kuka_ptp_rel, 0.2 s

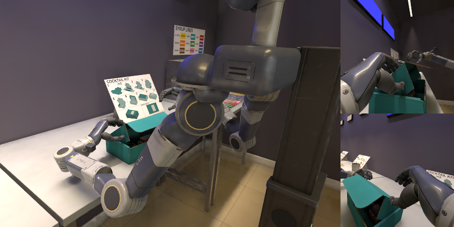R joints 46 27 -28 98 88 -75 -29, 505 -150 1085, 20 76 -62, 66 35 66, 45, tips 15 17 124, 21 77 125, 4 77 125, -13 77 122, -28 80 109. L joints 39 38 -43 55 -50 88 113, 514 112 1015, -15 -94 -31, -44 34 -83, 39, tips 15 -20 125, 21 -74 125, 4 -74 125, -12 -74 122, -27 -76 109. Torso joints 610. Base. Camera -174 609 1368, 62 -72 -31, -75 -66 4

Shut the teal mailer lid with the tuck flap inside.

R: PTP_REL {A1 -0.08, A2 -2.73, A3 -2.10, A4 8.70, A5 -10.95, A6 2.90, A7 7.95}
R: GRIP(46.3)
R: SET_thumb({thumb_x -0.1, thumb_y -1.0, thumb_z -0.2})
L: GRIP(37.1)
L: SET_index({index_x 1.1, index_y 0.2, index_z -0.5})
